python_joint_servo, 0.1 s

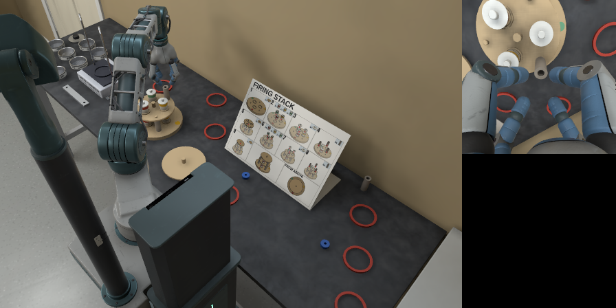R joints 28 23 45 62 1 73 33, 516 -465 957, 0 -1 -100, 8 -100 1, 46, tips 0 -33 157, 33 0 157, 0 33 157, -32 0 158. Torso joints 594. Base. Camera -548 265 1907, 47 -48 -74, -72 -70 0
arm.servo_j([0.486, 0.406, 0.778, 1.084, 0.023, 1.274, 0.575])
arm.gripper.move(0.046)
arm.move_thumb(0.000, -0.033, 0.157)
arm.move_index(0.033, 0.000, 0.157)
arm.move_middle(0.000, 0.033, 0.157)
arm.move_ring(-0.032, 0.000, 0.158)
torso.move(0.594)
base.move(0.000, 0.000, 0.000)

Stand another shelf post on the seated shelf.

arm.servo_j([0.468, 0.484, 0.654, 1.248, 0.032, 1.236, 0.503])
arm.move_index(0.032, 0.000, 0.157)
